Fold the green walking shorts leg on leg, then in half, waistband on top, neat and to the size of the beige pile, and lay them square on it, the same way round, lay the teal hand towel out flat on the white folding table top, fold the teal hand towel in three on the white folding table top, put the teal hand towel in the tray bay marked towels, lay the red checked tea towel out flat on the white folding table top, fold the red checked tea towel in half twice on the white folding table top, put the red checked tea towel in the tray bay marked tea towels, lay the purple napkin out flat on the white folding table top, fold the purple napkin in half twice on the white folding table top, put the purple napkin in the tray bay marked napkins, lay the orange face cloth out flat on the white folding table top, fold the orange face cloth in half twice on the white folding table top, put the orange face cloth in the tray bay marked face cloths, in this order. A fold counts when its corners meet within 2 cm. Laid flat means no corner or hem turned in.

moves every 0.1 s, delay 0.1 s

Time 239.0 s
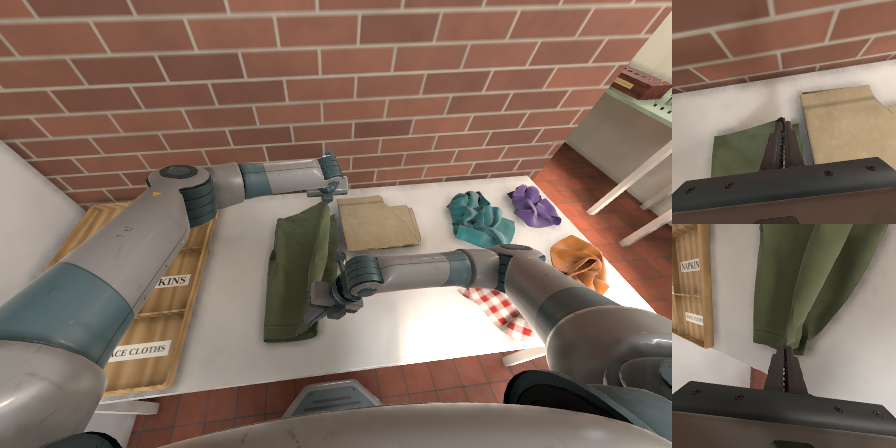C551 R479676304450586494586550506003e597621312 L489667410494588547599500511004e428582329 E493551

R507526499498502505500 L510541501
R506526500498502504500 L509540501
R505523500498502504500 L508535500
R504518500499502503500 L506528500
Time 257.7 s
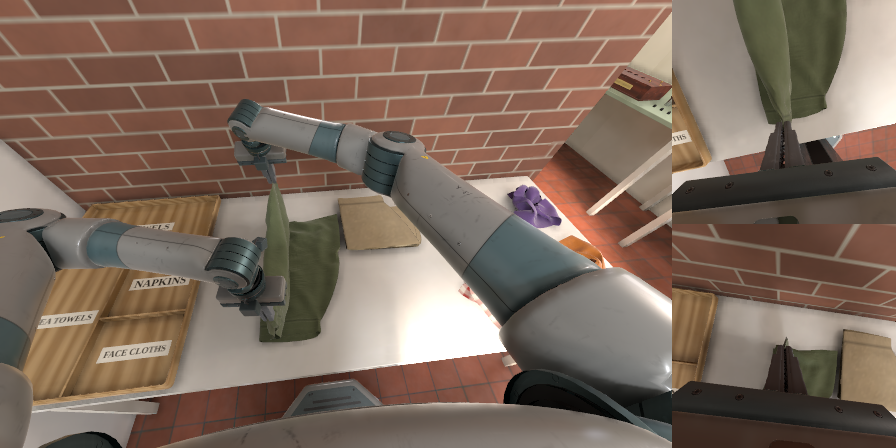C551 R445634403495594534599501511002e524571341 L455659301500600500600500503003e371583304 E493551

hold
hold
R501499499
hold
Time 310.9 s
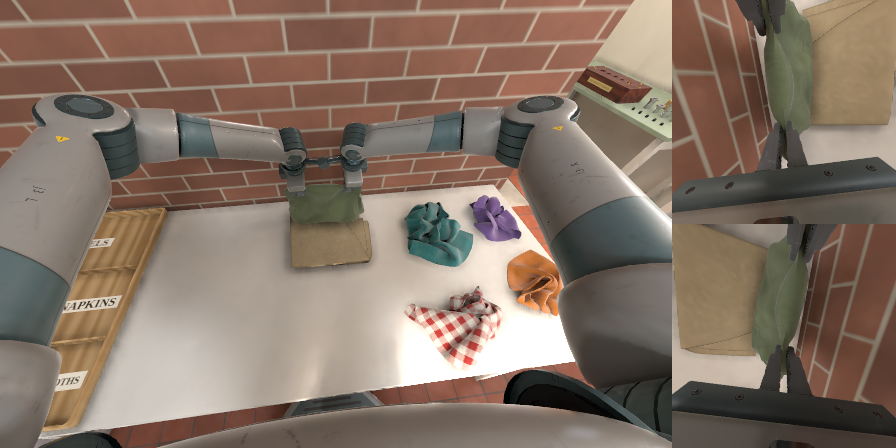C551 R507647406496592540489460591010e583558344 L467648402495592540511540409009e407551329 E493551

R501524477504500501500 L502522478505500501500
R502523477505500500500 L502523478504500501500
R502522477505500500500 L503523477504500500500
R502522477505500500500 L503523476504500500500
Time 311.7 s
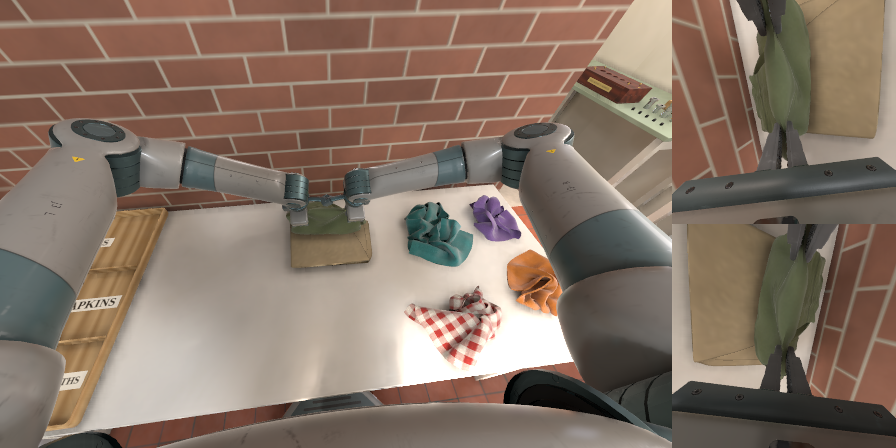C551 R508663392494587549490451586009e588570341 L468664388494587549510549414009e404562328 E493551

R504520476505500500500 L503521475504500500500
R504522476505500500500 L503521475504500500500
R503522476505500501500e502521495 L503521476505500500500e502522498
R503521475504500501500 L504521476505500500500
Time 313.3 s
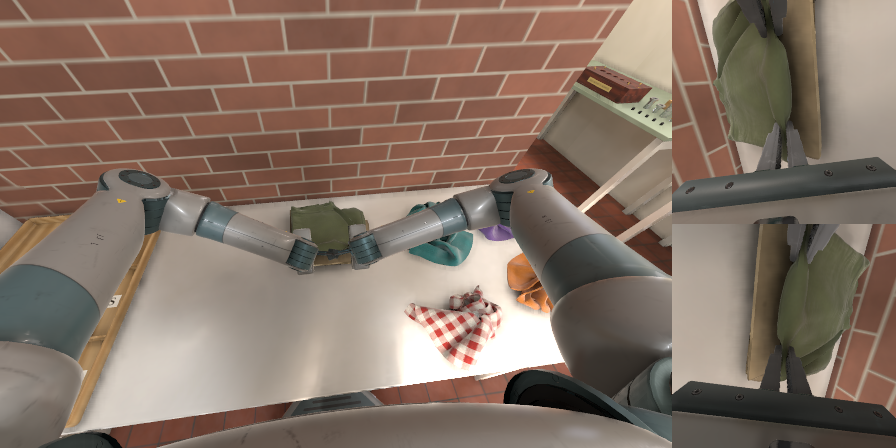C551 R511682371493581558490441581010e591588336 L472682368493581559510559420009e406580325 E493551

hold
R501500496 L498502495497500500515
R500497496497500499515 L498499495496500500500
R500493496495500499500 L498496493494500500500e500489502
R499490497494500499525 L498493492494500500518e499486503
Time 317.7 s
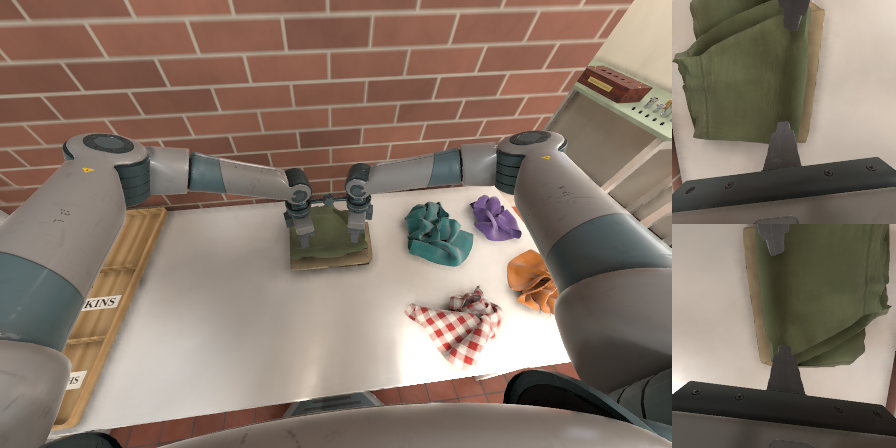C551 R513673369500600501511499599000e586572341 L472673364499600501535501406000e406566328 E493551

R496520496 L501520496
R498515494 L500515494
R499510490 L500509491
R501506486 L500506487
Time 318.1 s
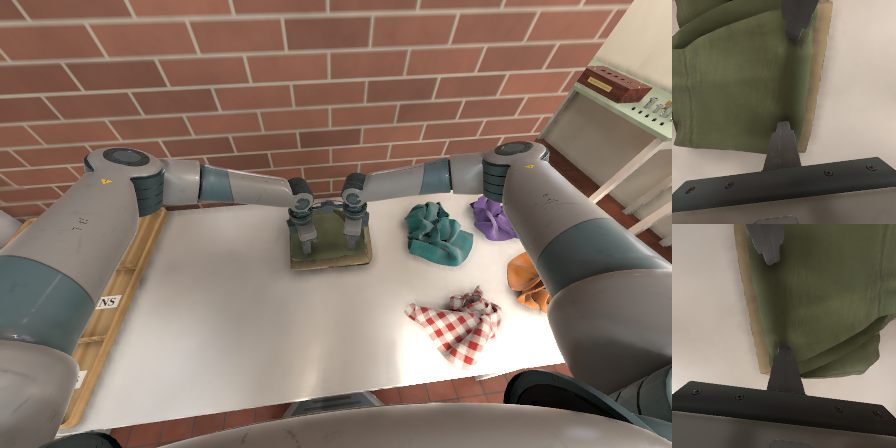C551 R511680369500600500514500599000e583577341 L472681364500600500537500407000e407571327 E493551

R501501486 L500502485
R500495488 L501497485
R500482492 L500486485
R499469496500501500514e503481503 L498475486500499500514e492482500
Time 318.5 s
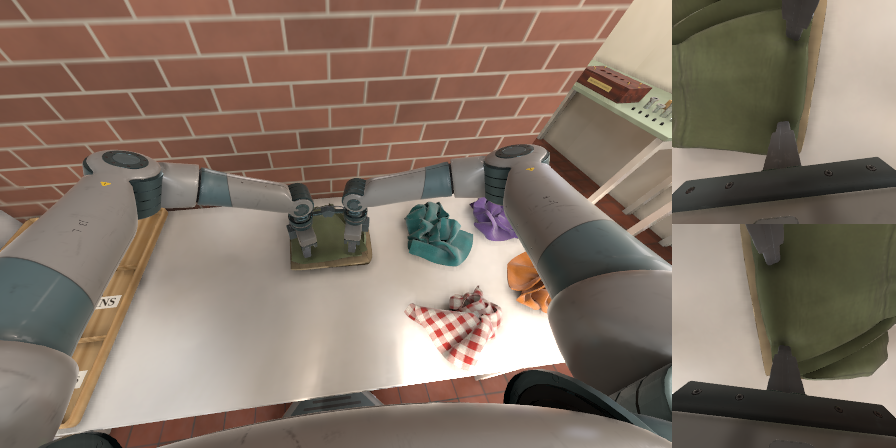C551 R511681365500600501514499599000e584577341 L473682360500600500537500407000e406572327 E493551

R498463499500504500506 L496467487500500500507
R496466501501507501509 L493464487500500500509
R494474506502512501500 L491467486
R492481514503517501507 L489469485499500500513
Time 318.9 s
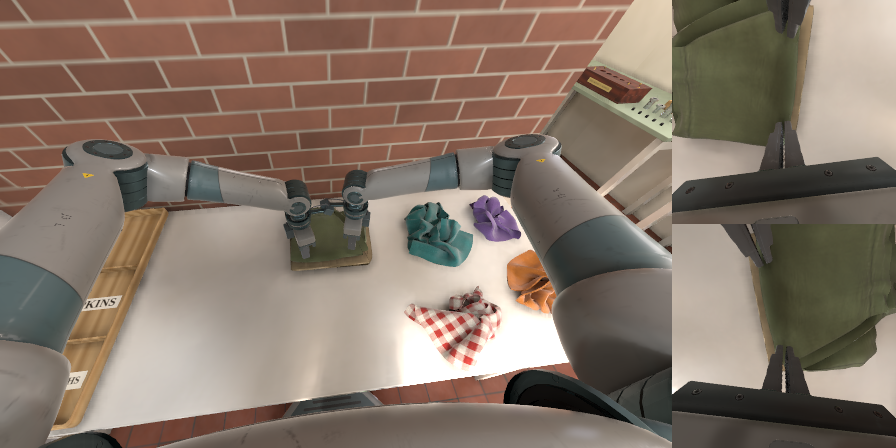C551 R511673365500600501517499599008e586572341 L472674356500600501537501407012e403566327 E493551

R487484524504520502500 L486472483
R483486533505522502506 L482473482499500500510
R479486541505522502500 L478474481
R475488548505523502506e466499508 L475473481500500500510e473479489
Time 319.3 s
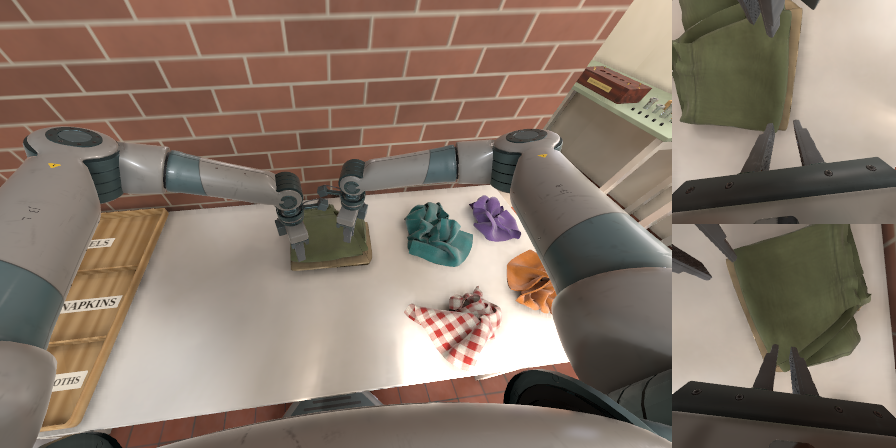C551 R507668371499600505536496593021e584570342 L468665351500600500537500407035e396560325 E493551

R470489556505523502500e456501509 L471473480
R467492561505522502503e448503508 L469475479500500500505
R470494557505519502500 L471479481
R475495547505515502500 L475484484
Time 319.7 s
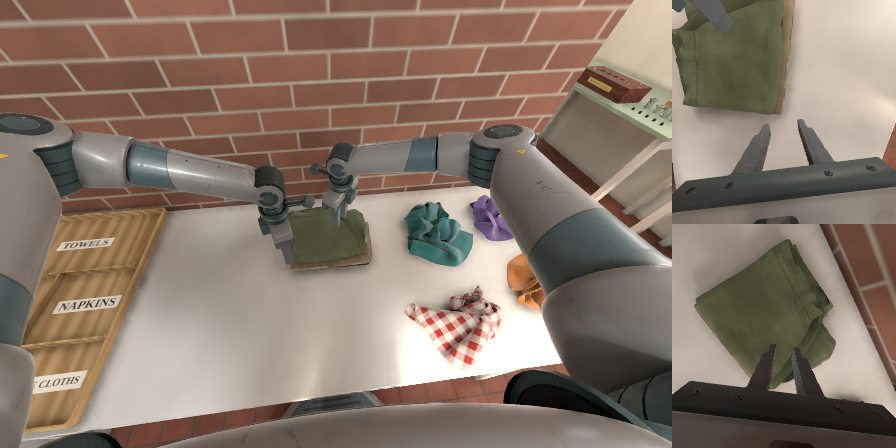C551 R499664388499600509558493581030e572570345 L460656346500600500537500407050e387553321 E493551

R485497531504510501500 L484490489
hold
L498497497
hold
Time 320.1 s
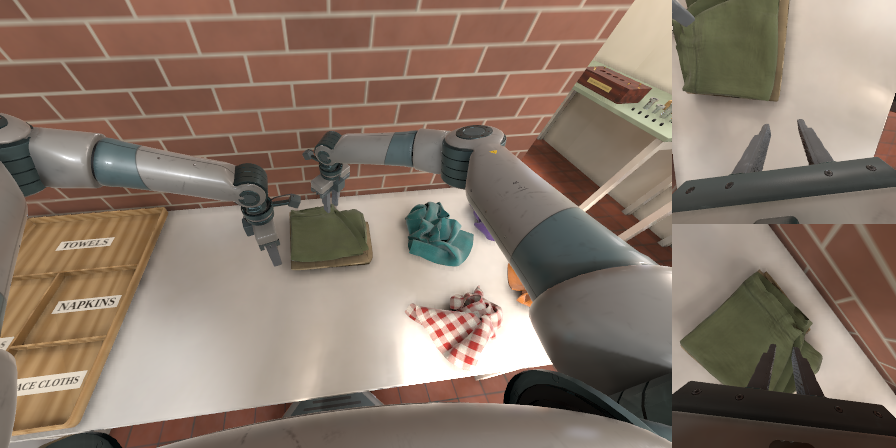C551 R493663400499599513568491572030e562571346 L454652342500600500537500407050e380550316 E493551

hold
hold
R500500501500504501500
R499502503501508502500
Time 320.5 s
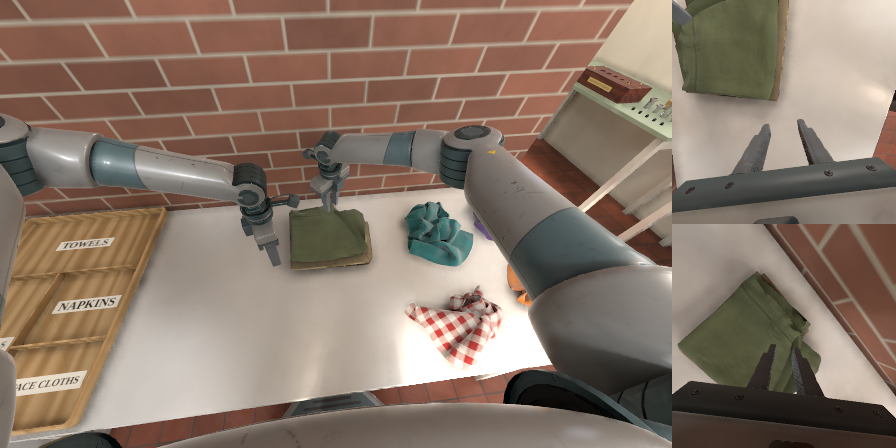C551 R493663401499599514569491572030e562571346 L453652342500600500537500407050e380550316 E493551

R499504506502513503500
R499505507502516504500
R499504509502519504500
R499504509503520504500
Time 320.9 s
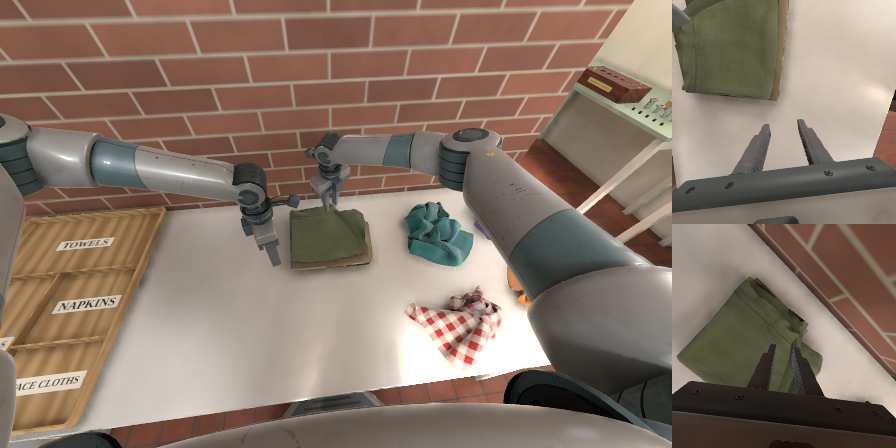C551 R492664402498599515576492564030e561572345 L453652342500600500537500407050e380550316 E493551

R499504510503521504500e492505499
R498505509503521504503
R498505510503520505500
R498504510503520505496
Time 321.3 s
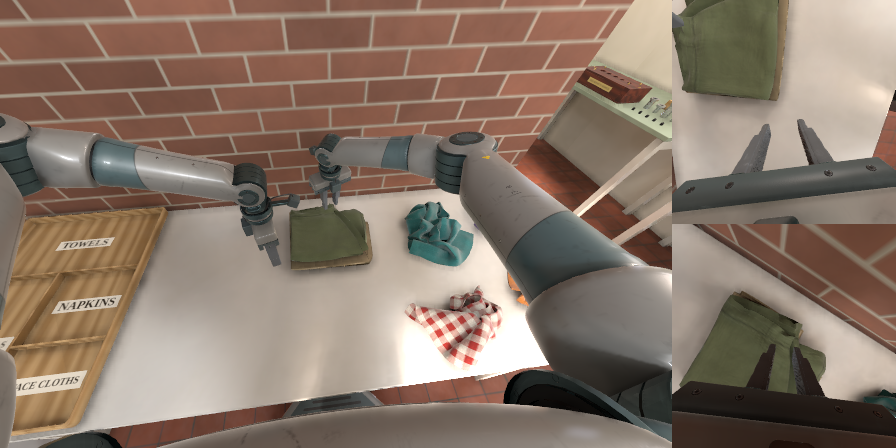C551 R492666406497598519590494543033e559574345 L453652342500600500537500407050e380550316 E493551

R499504510503520505500
R500503510503520504500
R500502508502518504500
R500502506502514503500
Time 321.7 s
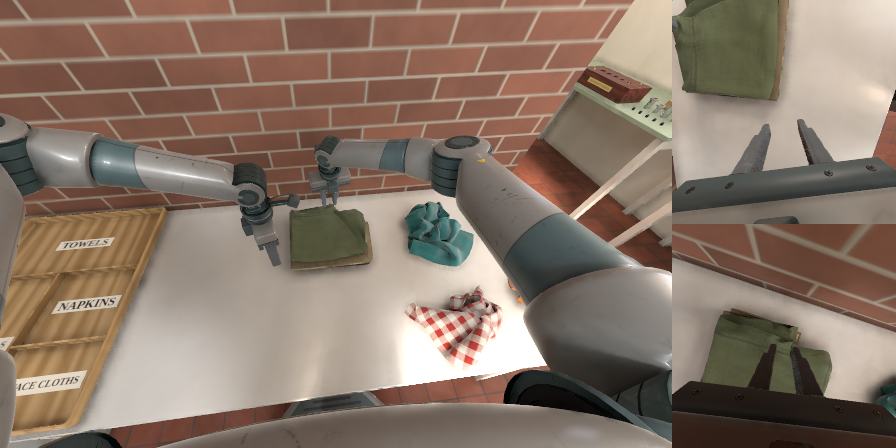C551 R491667409497598522598498522029e558576345 L453652342500600500537500407050e380550316 E493551

R499501503501509502500
hold
hold
hold
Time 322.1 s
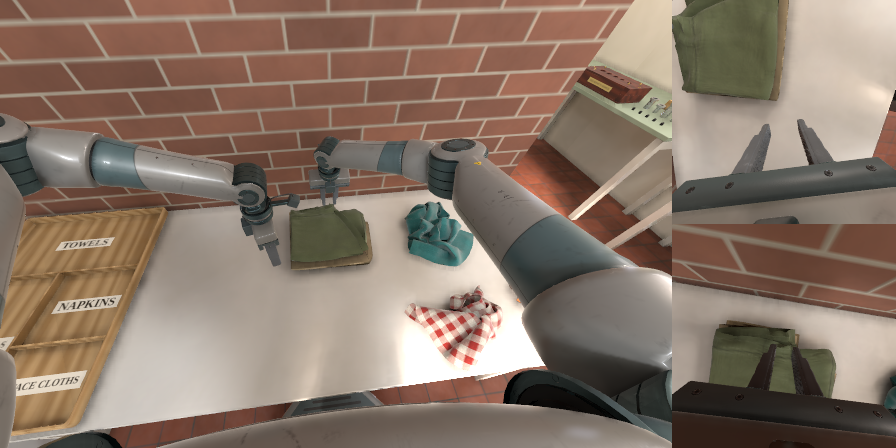C551 R491668411497597523599500512029e557577344 L453652342500600500537500407050e380550316 E493551

hold
R502505498500500500503
R502511498500500500497
R502519498499500500500
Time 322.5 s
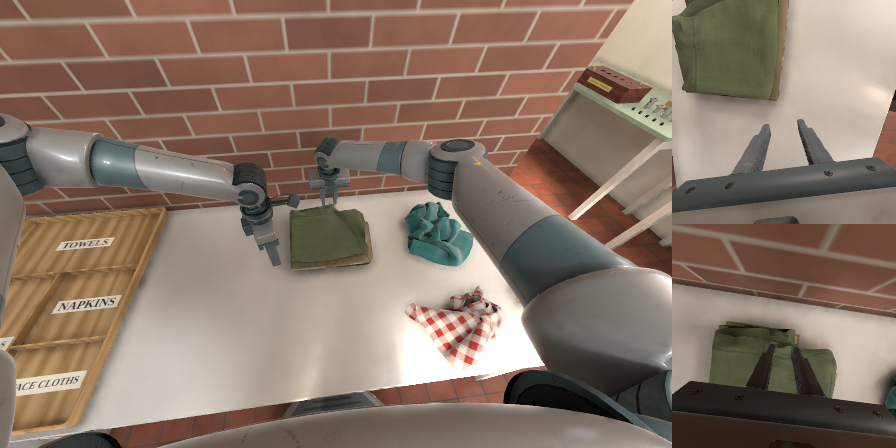C551 R491669411497597523599500512032e557577344 L453652342500600500537500407050e380550316 E493551

R501523499498500500500
R501523499e483514495
R501522499
R500518498
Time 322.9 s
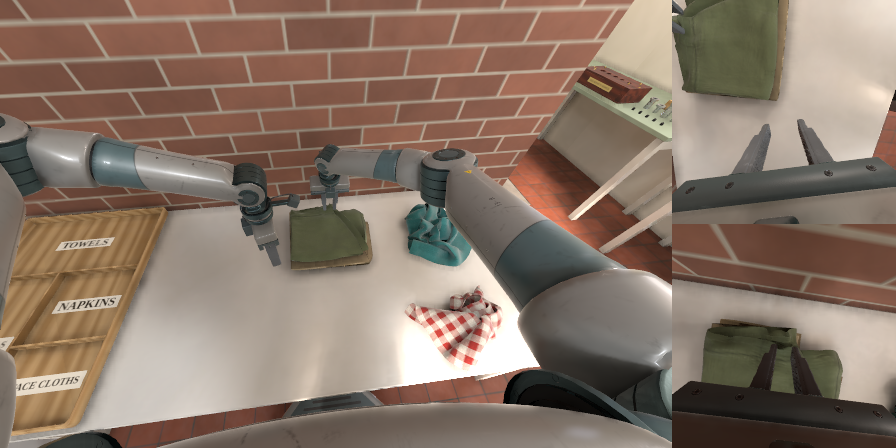C551 R491676411498598521599500512026e554582343 L453652342500600500537500407050e380550316 E493551

R500516498
R500512498
R501509499
hold
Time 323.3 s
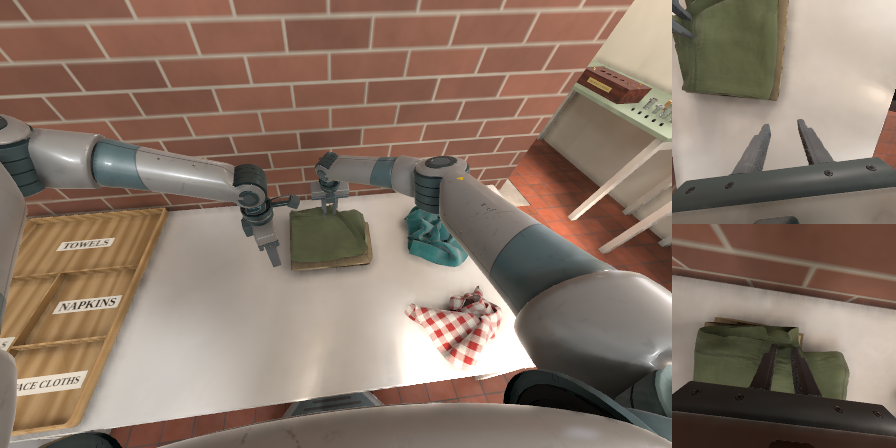C551 R491682411498598521599500512026e551585342 L453653342500600500537500407050e380550317 E493551

hold
hold
hold
R501501499500500500493
hold
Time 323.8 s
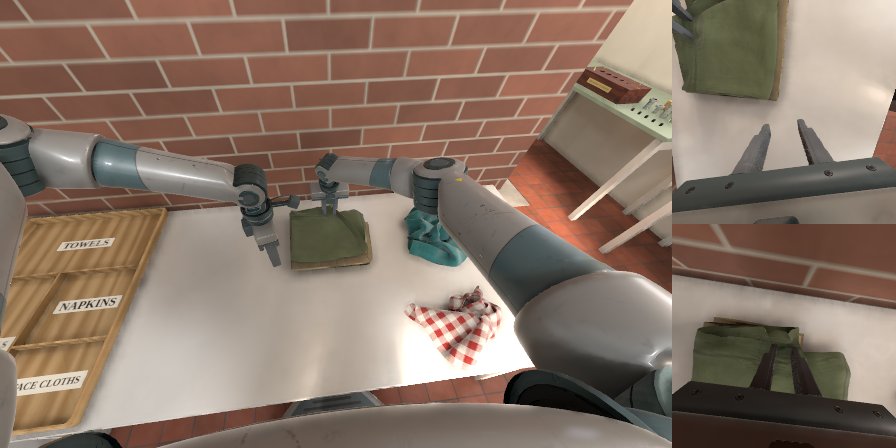C551 R491682411498598521599500512026e551586342 L453653342500600500537500407050e380550317 E493551

hold
hold
R500501498500500500493
hold
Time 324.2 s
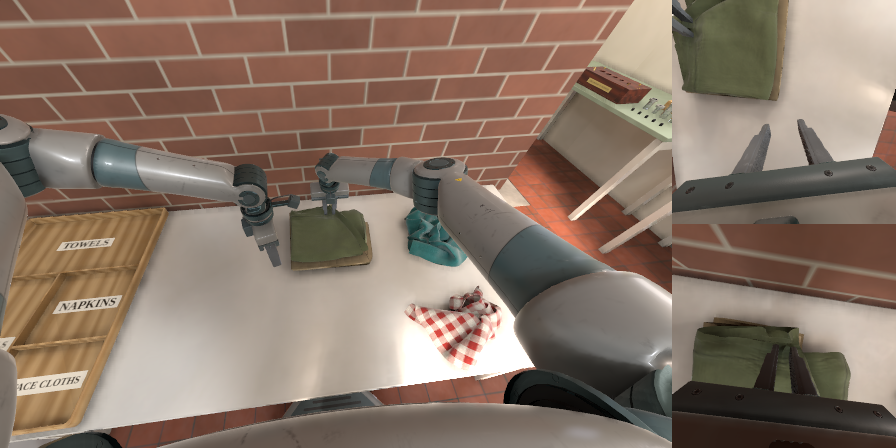C551 R491682411498598521599500512013e551586342 L453653342500600500537500407050e380550317 E493551

hold
R501501498
R501501498500500500495
hold
hold
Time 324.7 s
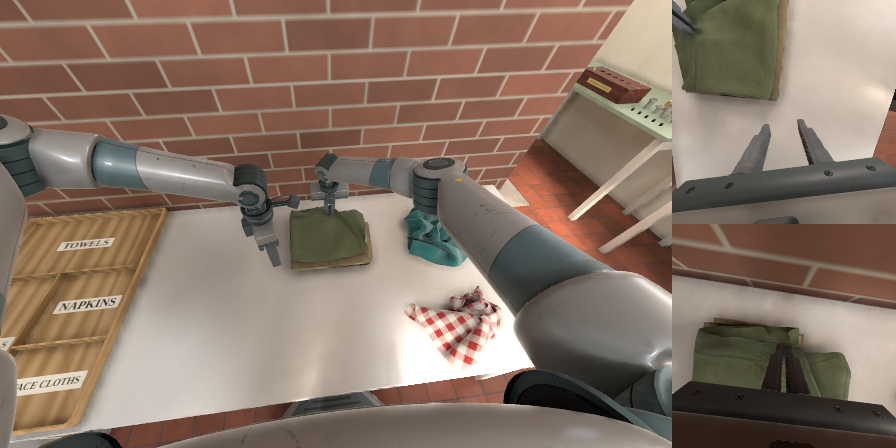C551 R491682411498598521599500512007e551586342 L453653342500600500537500407050e380550317 E493551

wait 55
R502498499
R502495500
R503492502
R504491504500500500495
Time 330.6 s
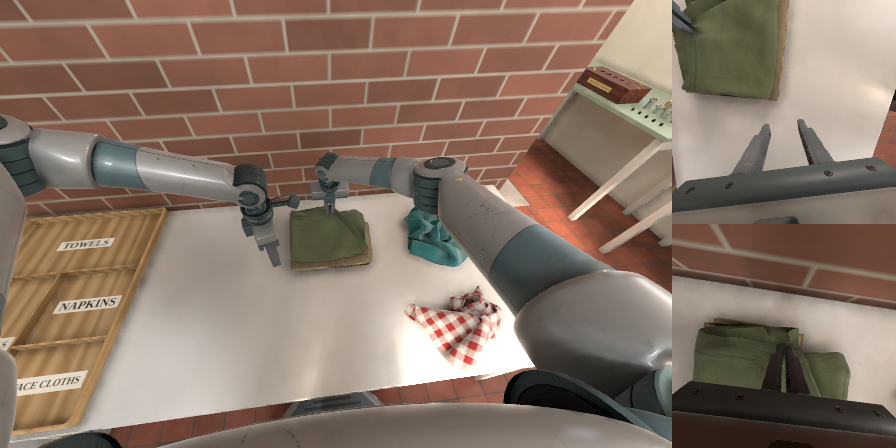C551 R491682411498598521599500512007e551585342 L453653342500600500537500407050e380550317 E493551

R504492505
R505494506
R505497507
R506499509
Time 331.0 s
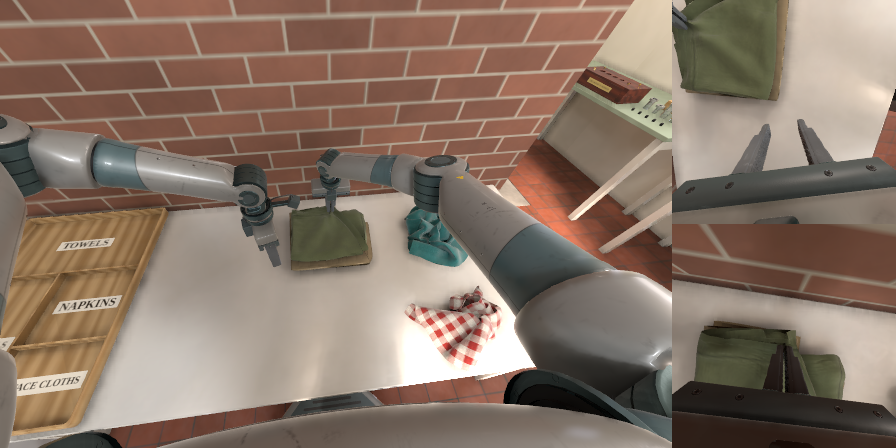C551 R492680414497598521599500512004e551584342 L453653342500600500537500407050e380550317 E493551

R506500509
R505500508
R504500505
hold
